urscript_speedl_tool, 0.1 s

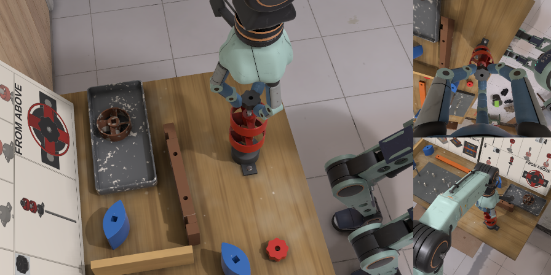R 58 661 458, 0 100 0, 100 0 5, 23, tips 0 -19 146, 17 10 146, -16 10 146. Base. Camera 1684, -1 86 51, 100 1 0

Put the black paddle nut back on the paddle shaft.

speedl(in_tool([-0.001, 0.003, 0.014, 0.00, 0.00, 0.00]), a=5)
rq_move(241)
set_thumb([0.000, 0.000, 0.000])
set_index([0.000, 0.000, 0.000])
set_middle([0.000, 0.000, 0.000])
set_base([0.000, 0.000, 0.00])
